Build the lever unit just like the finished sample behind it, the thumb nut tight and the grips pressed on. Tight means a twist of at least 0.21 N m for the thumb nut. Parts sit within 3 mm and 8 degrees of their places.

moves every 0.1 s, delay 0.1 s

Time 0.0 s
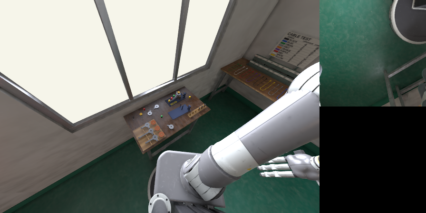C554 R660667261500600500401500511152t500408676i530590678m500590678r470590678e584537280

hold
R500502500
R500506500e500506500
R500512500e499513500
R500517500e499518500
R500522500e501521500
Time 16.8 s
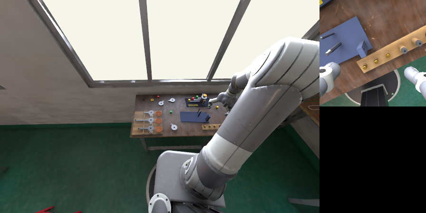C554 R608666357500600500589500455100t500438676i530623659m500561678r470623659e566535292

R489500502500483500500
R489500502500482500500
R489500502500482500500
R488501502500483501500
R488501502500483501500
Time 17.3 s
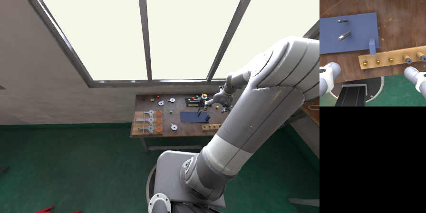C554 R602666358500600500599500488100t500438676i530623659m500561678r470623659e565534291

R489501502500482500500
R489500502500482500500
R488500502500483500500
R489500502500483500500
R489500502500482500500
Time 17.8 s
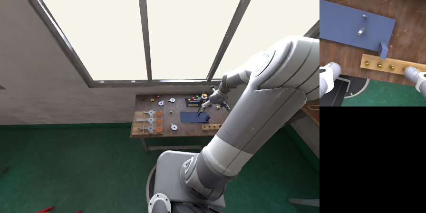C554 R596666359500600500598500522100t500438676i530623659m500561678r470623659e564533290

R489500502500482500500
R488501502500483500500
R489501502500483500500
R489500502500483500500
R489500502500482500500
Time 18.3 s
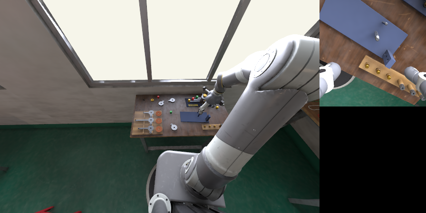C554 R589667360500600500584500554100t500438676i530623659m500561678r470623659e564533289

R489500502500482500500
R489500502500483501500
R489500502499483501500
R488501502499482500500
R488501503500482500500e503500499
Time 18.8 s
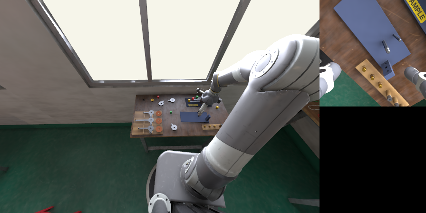C554 R583667362500600499561501579100t500438676i530623659m500561678r470623659e563533289

R489500502500483500500
R490500502500483500500
R488501502500482500500
R488501502500482500500
R489500502500483500500
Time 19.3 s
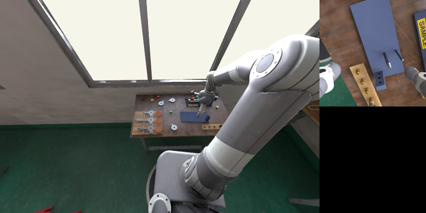C554 R577667363500600499530501595100t500438676i530623659m500561678r470623659e564533289

R490500502500483500500
R489500502500482501500
R489500502500482501500
R489501502500483500500
R488501502500483500500
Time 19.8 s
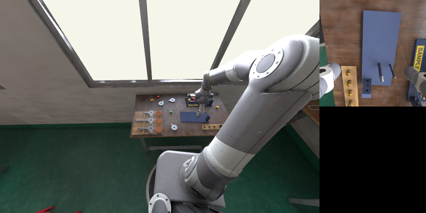C554 R571667364500600500496500600100t500438676i530623659m500561678r470623659e564533290

R490500502500484500500
R491500502500486500500
R493500501500489500500
R495500501500493500500
R498500501500497500500
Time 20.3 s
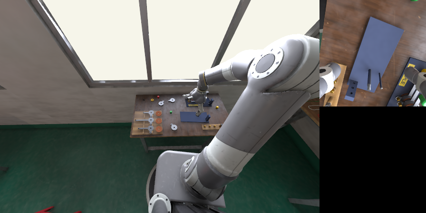C554 R566667365500600500470501595100t500438676i530623659m500561678r470623659e564533290

hold
R500500500
hold
hold
R499500499500499500500
R497501498500497500500t500499500i500502498r500502498
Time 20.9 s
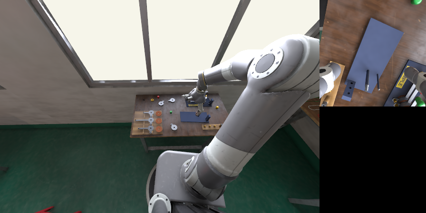C554 R565667365500600499468501595100t500438676i530623659m500561678r470623659e564533290

R493502497500493500500t500501500m500496500
R488502496500489500500t500509501i500499501m500485500r500499501
R483503494500486500500t500504500i500502498m500494500r500502498
R480503492500484500500t500514500i500499501m500482499r500499501
R480504492500483500500t500499500i500503497m500506500r500503497
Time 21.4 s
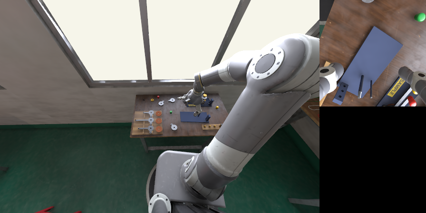C554 R558669362501600500448501585083t500444676i530621660m500550678r470621660e562533289

R479504493500482500500t500499500m500506500
R479504492500482501500t500495500m500510500
R479504491500482501500t500499500i500504496m500502500r500504496
R479504491500483500500
R479504492500483500500i500503497r500503497
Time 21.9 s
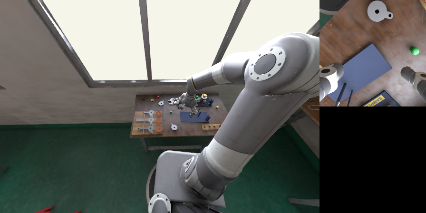C554 R546671357500600500422500563089t500443676i530621660m500555678r470621660e560532289

R479504493500482500500t500503500m500496500
R479503492500482500500t500508499i500500499m500488499r500500499e501501502
R479503492500483500500t500504500i500504497m500494500r500504497e501501502
R480504492500483500500t500501500m500501500
R479504491500482500500i500505496r500505496
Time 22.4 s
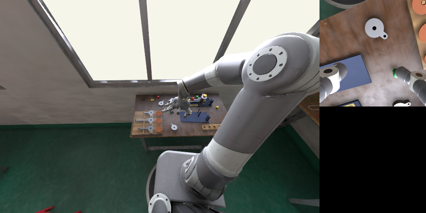C554 R535673353501600500405501533077t500447676i530621661m500548678r470621661e559532290

R479504491500482501500t500501500i500505496m500502500r500505496
R480504492500482501500t500501500i500503497r500503497
R480504492500482500500
R479504492500483500500t500502500i500501499m500496500r500501499
R478504492499483500500t500506500i500499500m500490499r500499500
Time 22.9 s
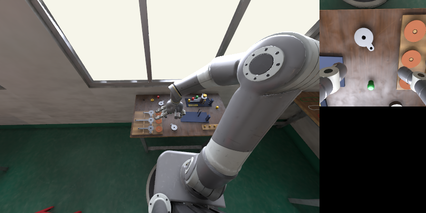C554 R523676349501600500400501498078t500448676i530622659m500550678r470622659e558533292

R479504492499482500500t500504500i500502498m500494500r500502498
R479504492500482500500t500501500i500504497m500501500r500504497
R478504492500482501500t500499500i500505496r500505496
R479503492500482501500t500501500i500504496m500502500r500504496
R480504492500483500500
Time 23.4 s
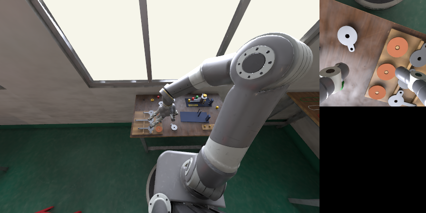C554 R511678344500600500407500464072t500451676i530623658m500546678r470624658e556535296

R480505492500483500500t500501500
R479507492500482500500t500503500m500496500
R479510492500482500500t500508499i500495504m500487498r500495504
R482516493500485501500t500504499i500499501m500494499r500499501
R487524496500488501500t500499500i500501499m500503500r500501499
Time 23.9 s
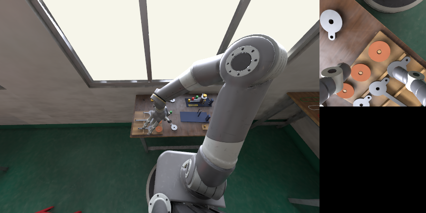C554 R500683340501600500423500436058t500456675i530622659m500538677r470622659e552538304

R492524497500491500500m500507501
R495517498500495500500
R498508499
R500503500
R500500500501499500500
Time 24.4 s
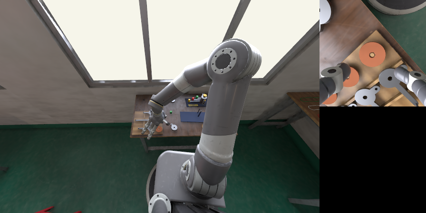C554 R498691339501600500429500429068t500453676i530624657m500544678r470624657e549543311

hold
R500500500500500500500
R501503500
R501508499
R501515497
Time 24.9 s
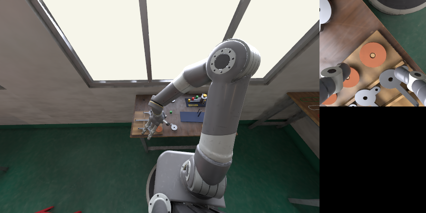C554 R498693339501600500430501429068t500453676i530624657m500544678r470624657e549544312

R503523496
R502523497
R501517499
R500510500
R500506500
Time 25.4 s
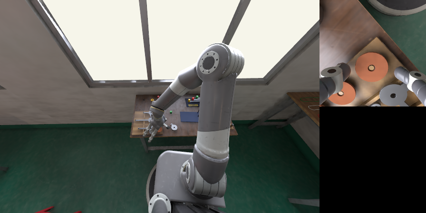C554 R499703338501600500430500429068t500453676i530624657m500544678r470624657e545549318

R500503501
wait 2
R501501500
Rt500505500i500498502m500493500r500498502
Rt500510499i500495505m500486499r500495505
Rt500513498i500493506m500481497r500493506
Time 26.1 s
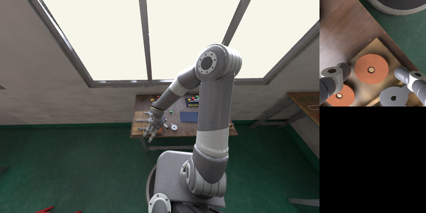C554 R499704338500600500430500429061t500456676i530623658m500540677r470623658e544549319

Rt500513498i500492506m500482497r500492506
Rt500513498i500492506m500486497r500492506
Rt500513498i500492506m500486497r500492506
Ri500492505m500485497r500492505
Rt500509499i500495503m500488498r500495503
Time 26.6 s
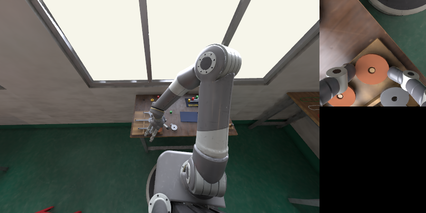C554 R499704338501600500430501429048t500462675i530610668m500533677r470610668e544549318

Rt500503499i500502499m500496499r500502499
Rt500499500i500506496m500501500r500506496
Rt500497500m500502500
Rt500496500m500503500
Rt500495500m500504500
Rt500494500i500506496m500507500r500506496
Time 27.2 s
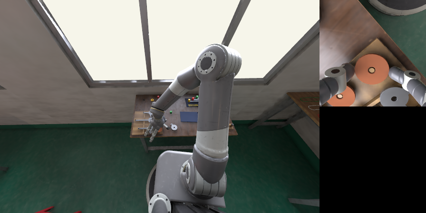C554 R499704338501600500430501429054t500459675i530614666m500536677r470614665e544549319

Rt500494501i500508494m500508501r500508494
Rt500495501i500508494m500508502r500508494
Rt500496501i500504496m500507502r500504496
Ri500504496m500506501r500504496
R500502500t500501500m500506501
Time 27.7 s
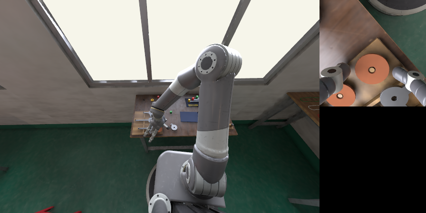C554 R499703338500600500430500429066t500452676i530623659m500542678r470623659e544549319

R500504500t500503500m500506501
R500505500t500501500m500502501
R500505500t500506499i500497503m500492500r500497503
R500505500t500511498i500493506m500485498r500493506
Rt500513498i500493506m500481497r500493506
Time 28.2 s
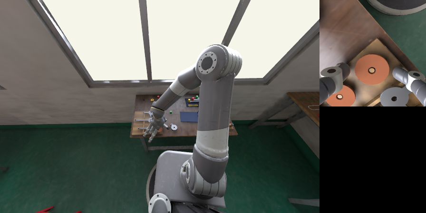C554 R499704338500600499430499429065t500452676i530622659m500541677r470622659e545550319

Ri500492506r500492506
Rt500509499i500492506m500493500r500492506
Rt500505499i500492506m500499501r500492506
R499501500t500503500i500492505m500501502r500492505
R499499500t500504500i500493504r500493505
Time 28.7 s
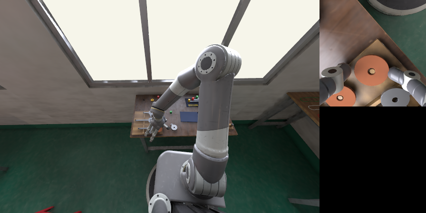C554 R499704338500600500429500429056t500454676i530610669m500533676r470610669e544549319

Rt500508499i500495503m500495500r500495503
Rt500511498i500493504m500490498r500494503
Ri500493504r500496502
Ri500494503r500495502
Ri500495502r500494503
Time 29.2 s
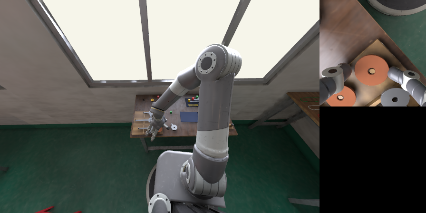C554 R499704338501600500429500429055t500455676i530600674m500533676r470602673e544549319

Ri500496502
R499500501i500497501r500495502
R499499501
R499497500
R499494500
R499493501t500513498i500499500m500486497
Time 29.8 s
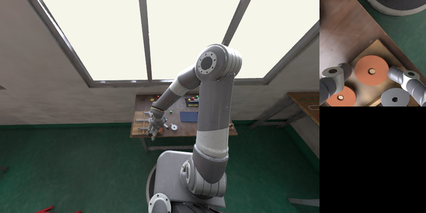C554 R499703338501600500429500429048t500460675i530595676m500531676r470594676e545548318

R501495501t500511499m500487498
R500496501t500510499m500490499
Rt500499502i500530481m500506504r500530481
Rt500500502i500531481m500504504
Rt500501502m500502503
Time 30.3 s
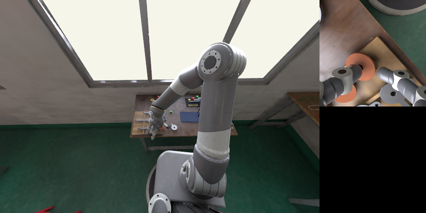C554 R499701338501600500430501429027t500470674i530610668m500521676r470610668e546547317

hold
Rt500504501m500496501
Rt500504500m500496500
Rt500505500m500495500
Rt500505500m500495500
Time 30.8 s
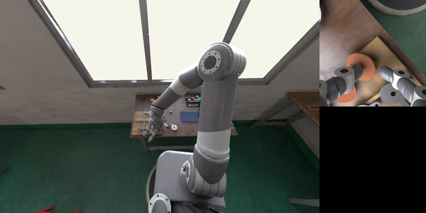C554 R499701338501600500430501429021t500474676i530625657m500518678r470624657e546547317

Rt500505500m500495500
Rt500505500m500495500
Rt500505500m500495500
Rt500502500m500502500
R500499499m500507500
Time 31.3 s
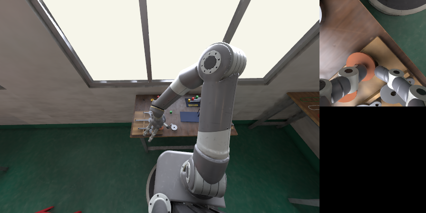C554 R499701338501600500430501429010t500479676i530625657m500513679r470624657e546547317

R500498499m500508499
R500495500m500504500
R500492500t500499500
R501494500500501500500
R501497501499503500500t500498500m500501500
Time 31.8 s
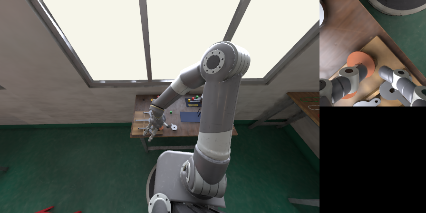C554 R499698338501600500429501429017t500479676i530625657m500519678r470624657e547546315

R501499502498507500500t500497500m500502500
R501500503497511499500t500499500m500501500
R502500503496515499500t500495500m500505500
R502500503496517499500t500499500m500501500
R503500504496517500500t500493500m500507500
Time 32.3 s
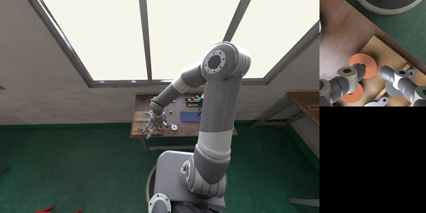C554 R500698339501600494415498447024t500475676i530625657m500523678r470624657e548547316

R503500504495518500500t500499500m500501500
R503499505495518500500t500492500m500508500
R503499504495518500500t500499500m500501500
R503499504496518501500t500491500m500508500e512506504
R503500503496518501500t500499500m500501500
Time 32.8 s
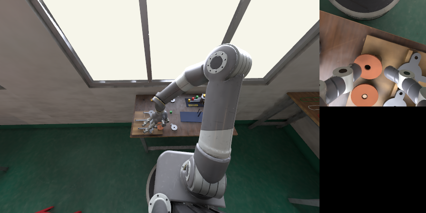C554 R501697341497599486402494480035t500470676i530625657m500529678r470624657e553550319

R504500503495517502500t500491500m500508500
R503499504495517502500t500499500m500501500
R503499504496518502500t500491500m500508500
R503500503496518502500t500499500m500500499
R503500503496517503500t500492499m500508499
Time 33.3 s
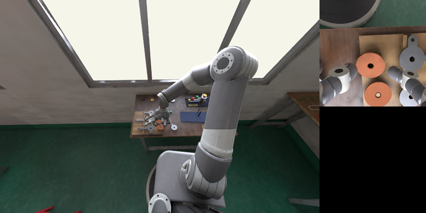C554 R503697343488597480402491515050t500462676i530625657m500536678r470624657e559552320

R503500503497515503500t500499500m500501500
R502500503498511502500t500493499m500508500
R501500501499507501500t500495500
hold
Rm500502500
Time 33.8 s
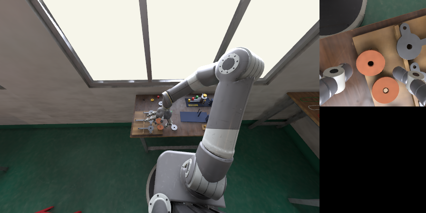C554 R503697344481596480406489533064t500456676i530625657m500543678r470624657e563552319

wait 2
R500501500
R500502500499500499500
R499505499
R499507499499499498500
R499509499498499497500
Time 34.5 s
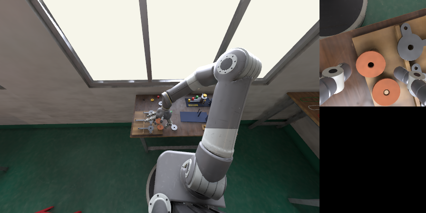C554 R503699344483596478406491532065t500455676i530625657m500543678r470624657e561554321

R498511498498499497500
R498511498498499498500
R498508499499499498500
R499505499499500498500
R499503499
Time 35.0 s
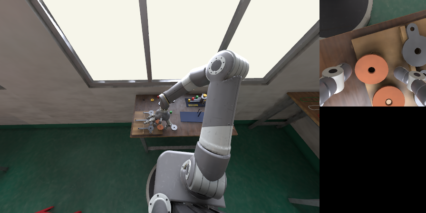C554 R502704343488596475405496531065t500455676i530625657m500543678r470624657e557557325

hold
hold
R501503498501500499500m500501501
R502504498502500499500
R502504498
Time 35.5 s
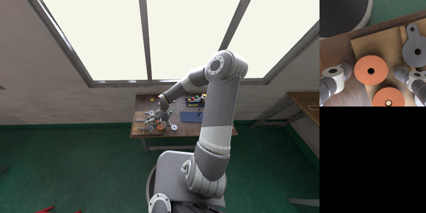C554 R502704343487596477405495532065t500455676i530625657m500544677r470624657e557557325

Rt500504500m500496501
Rt500505500m500490501
Rt500505500
Rt500505500m500495501
Rt500505500m500495500
